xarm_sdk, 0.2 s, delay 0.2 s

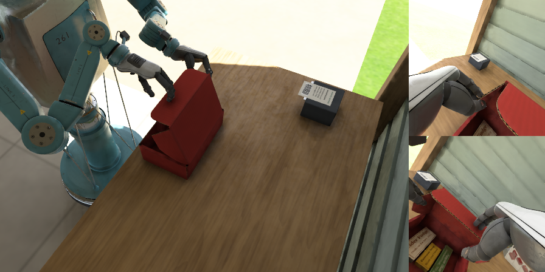R 467 -55 1013, 34 -1 -94, 94 -3 34, 55, tips 15 12 125, 21 81 126, 4 82 125. L 528 100 948, 65 -57 -50, -57 -80 18, 1, tips 15 -38 124, 21 -52 124, 4 -55 126. Base. Camera 854 -567 1689, -26 52 -81, 90 43 0
right.set_servo_cartesian([466.7, -55.2, 1013.2, 160.0, 0.2, 88.4])
right.set_gripper_position(483)
right.move_thumb(14.9, 12.2, 124.7)
right.move_index(21.0, 81.4, 125.6)
right.move_middle(4.4, 82.0, 125.5)
left.set_servo_cartesian([528.3, 100.3, 947.7, 160.6, -58.1, -18.8])
left.set_gripper_position(8)
left.move_thumb(15.1, -37.6, 123.7)
left.move_index(20.9, -52.2, 124.3)
left.move_middle(3.9, -54.9, 125.6)
base.move(0.0, 0.0, 0.0)

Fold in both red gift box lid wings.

right.set_servo_cartesian([456.4, -54.6, 1005.7, 159.2, 0.3, 88.4])
right.set_gripper_position(473)
right.move_thumb(15.0, 12.2, 124.7)
right.move_index(21.0, 81.2, 125.6)
right.move_middle(4.7, 80.8, 125.5)
left.set_servo_cartesian([521.6, 92.1, 942.1, 158.8, -59.2, -13.3])
left.set_gripper_position(0)
left.move_thumb(16.4, -51.5, 119.0)
left.move_index(20.4, -45.6, 121.9)
left.move_middle(4.4, -47.4, 122.2)
base.move(0.1, 0.1, 0.0)
